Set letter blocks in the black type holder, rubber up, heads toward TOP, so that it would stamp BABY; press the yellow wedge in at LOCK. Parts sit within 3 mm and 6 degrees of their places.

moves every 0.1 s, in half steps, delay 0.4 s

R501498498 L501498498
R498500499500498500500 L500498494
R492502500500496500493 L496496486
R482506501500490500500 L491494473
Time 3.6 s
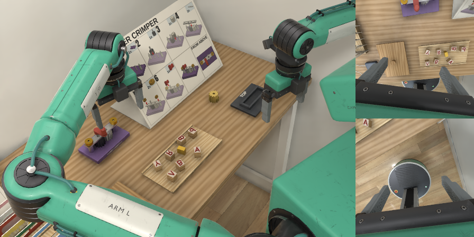C544 R553695453500600500582500557110e632653499 L446694452500600500582500557110e427647361

R469510502500482500493 L485490459
R457514503500476500500 L480488447
R447518504500472500493 L478486440
R441522505501470502500 L477486438
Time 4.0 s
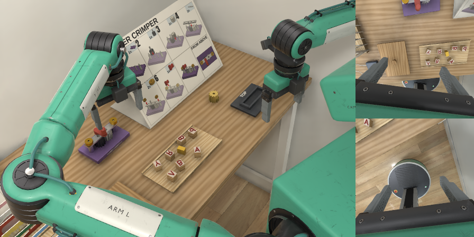C544 R551695453500600500580500560103e630653499 L446693450500600500582500557110e426648359

R438524506501466502493 L475484438
R434526507500466500500 L475484438
R432526508502466499493 L475486438
R433528505502466501500 L478490440e496500445
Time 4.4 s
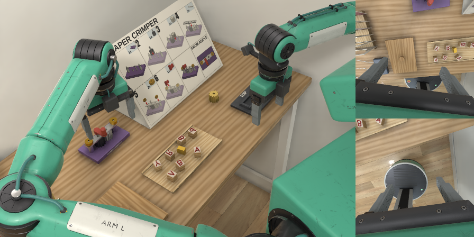C544 R540699454500600500567500575089e620656500 L441691438500600500582500557110e423648347

R435530503501466502494 L478490442
R436532502501466502500 L478486442
R434532501501468502494e443514488 L476486440
R436532501501468502500 L476486440
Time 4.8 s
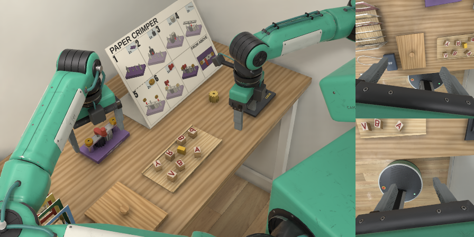C544 R525705456501600500546500589075e606660499 L435689425500600500582500557110e421649334

R436528502501470502495 L478484440
R436528502501470502500 L481486443
R436530502501470502496 L480486447
R436534501500470500500 L485490459
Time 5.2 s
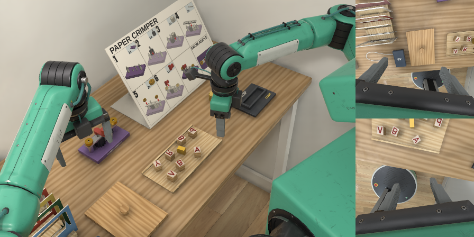C544 R511712457500600500523500597063e594664497 L430686413500600500582500557110e421650322

R436534501500470500495 L492492471
R436534501501470502500 L497496482
R437534498501472502496
R439534496501474502500
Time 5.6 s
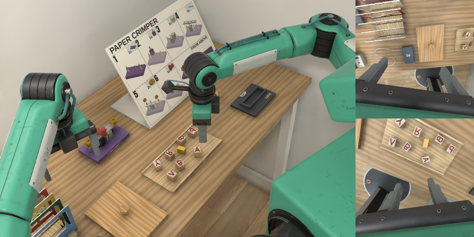C544 R497719457501600500501500600054e583668493 L425684402500600500582500557110e422652312

R440536493501474502500e446514467
R443536495501474502500
R447532496501476502496
R453530496501478502500
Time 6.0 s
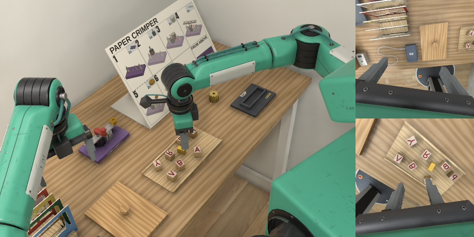C544 R483727457501600500480501598045e571672487 L424684400500600500582500557110e422653310

R460528496501482502500
R472520495502488501500
R482512496502492501500
R491504498501494502500
